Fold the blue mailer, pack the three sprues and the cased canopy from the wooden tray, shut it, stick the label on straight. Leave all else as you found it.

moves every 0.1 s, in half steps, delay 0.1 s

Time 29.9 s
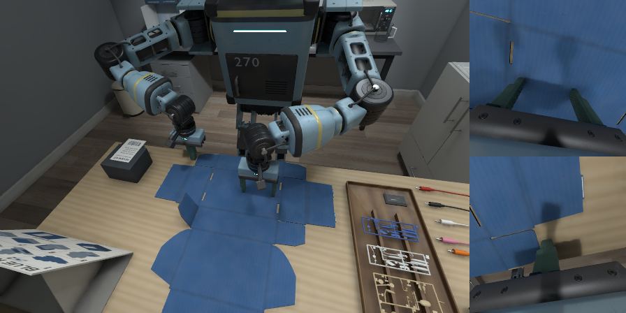C544 R451649405499600500403499524000e392571447 L510649361500600500403500523084e583585384

R516504493 L501524498500500500500
R513502494
R510502495
R509500496
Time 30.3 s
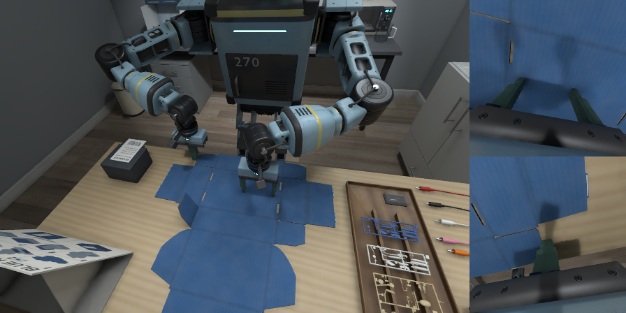C544 R453649404499600501403499524000e393571445 L510649361500600500403500523084e583585384

R508496495497500489500
R508492495495500478500
R508488495492498467500
R508484495491498462500e468494556
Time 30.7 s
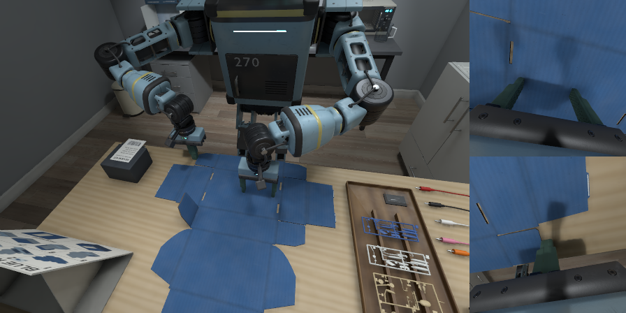C544 R453648404512599498403512523000e389572451 L510649361500600500403500524084e583585384

R510482495490500459500
R513480494489500456500
R516482493490500454500
R519482493489500456500 L500524500
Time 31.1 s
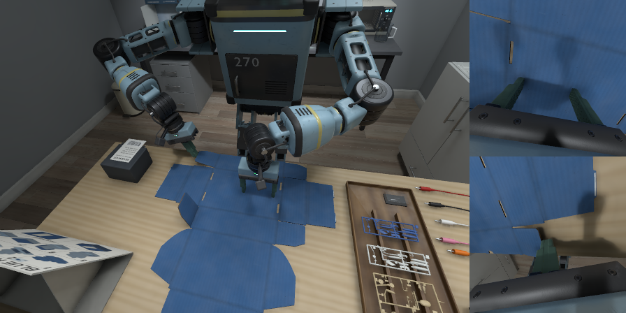C544 R454644404541591491412542521000e383572464 L510649361500600500403500524084e583585384

R520482494490500463500
R521484492493500470500
R530488490497500482500
R540492489499500495500
